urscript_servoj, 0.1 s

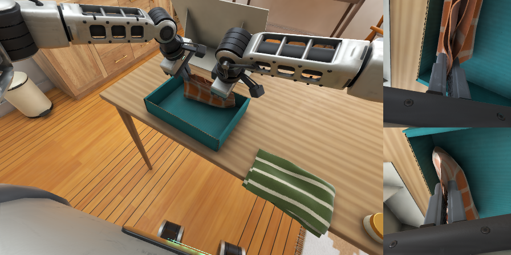R joints 87 5 -98 78 -116 74 5, 541 39 101, 43 1 -90, -87 28 -41, 4. L joints 91 40 -102 84 83 -55 -62, 588 183 100, 38 -18 -91, -87 28 -41, 5. Torso joints 376. Base. Head 17 53. Camera 111 22 461, 58 18 -80, 29 -96 0
servoj([1.5243, 0.0905, -1.7129, 1.3592, -2.0284, 1.2927, 0.0786]) # right
rq_move(245) # right
servoj([1.5801, 0.7002, -1.7856, 1.4579, 1.4474, -0.9568, -1.0788]) # left
rq_move(245) # left
set_torso([0.376])
set_base([0.000, 0.000, 0.0000])
set_head([0.2987, 0.9208])

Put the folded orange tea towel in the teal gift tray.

servoj([1.5133, 0.0810, -1.7363, 1.3983, -2.0647, 1.3029, 0.1351]) # right
rq_move(250) # right
servoj([1.5697, 0.7375, -1.8026, 1.5220, 1.4017, -0.9305, -1.0359]) # left
rq_move(246) # left
set_base([0.000, 0.000, -0.0001])
